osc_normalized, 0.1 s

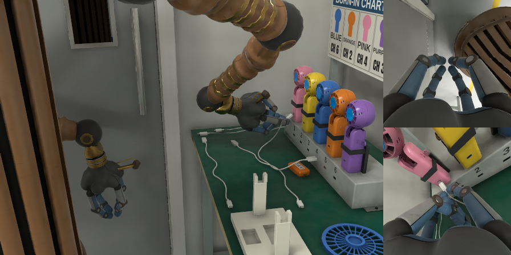R 781 109 883, 87 -32 -38, -35 13 -93, 0, tips 0 35 115, 10 0 180, 0 -7 139, -11 0 180. L 205 281 670, 16 0 -99, 34 -94 6, 16, tips 0 18 179, 18 0 178, 0 -18 179, -17 0 178. Base. Camera -193 -755 1386, 52 76 -38, 81 -58 -4

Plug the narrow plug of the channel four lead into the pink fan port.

[-0.004, 0.005, 0.020, 0.034, 0.096, -0.026, 1.00, 0.000, 0.000, 0.000, 0.000, 0.000, 0.000, 0.000, 0.000, 0.000, 0.000, 0.000, 0.000, 0.000, 0.000, 0.000, 0.000, 0.000, 0.000, 0.84, 0.000, 0.000, 0.000, 0.000, 0.000, 0.000, 0.000, 0.000, 0.000, 0.000, 0.000, 0.000, 0.000, 0.000, 0.000]
